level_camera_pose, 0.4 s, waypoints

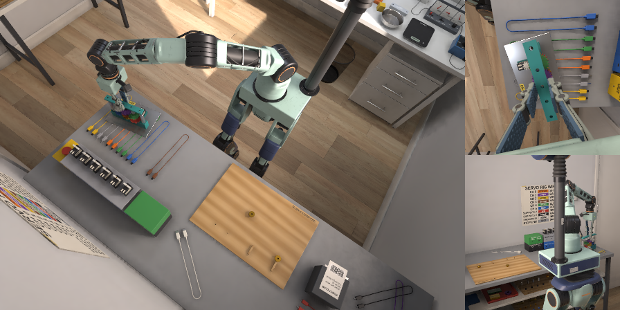R -347 1018 663, 0 100 0, -37 0 -93, 24. Base. Camera 1173, 10 91 40, 99 -11 0
R413754416500600500463500407024 B500500500

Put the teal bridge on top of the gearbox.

R413756416500600500463500407015
